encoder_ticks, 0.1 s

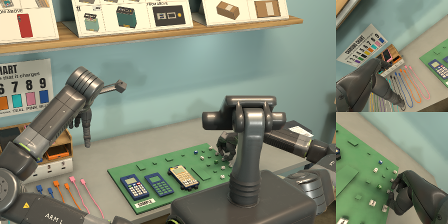R joints 64 71 -58 107 58 -65 40, 519 -374 28, 0 0 -100, 100 -6 0, 2, tips 18 34 106, 19 59 108, 6 43 74, -10 40 66, -21 39 60. L joints 114 49 -67 106 80 -101 53, 480 215 304, 0 0 -100, -100 0 0, 96, tips 15 12 123, 21 -106 124, 4 -106 125, -13 -107 122, -28 -104 102. Torso joints 233. Base. Camera -423 478 864, 76 -46 -46, -49 -87 6
2772,2856,1390,3261,2707,1310,2508,2,18,34,106,19,59,108,6,43,74,-10,40,66,-21,39,60,3343,2604,1282,3250,2961,897,2655,96,15,12,123,21,-106,124,4,-106,125,-13,-107,122,-28,-104,102,233,0,0,2048

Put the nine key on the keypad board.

2764,2851,1387,3260,2698,1317,2515,4,18,34,106,19,61,108,6,43,73,-10,40,65,-22,39,59,3343,2604,1282,3250,2961,897,2655,96,15,12,123,21,-106,124,4,-106,125,-13,-107,122,-28,-104,102,233,0,0,2048
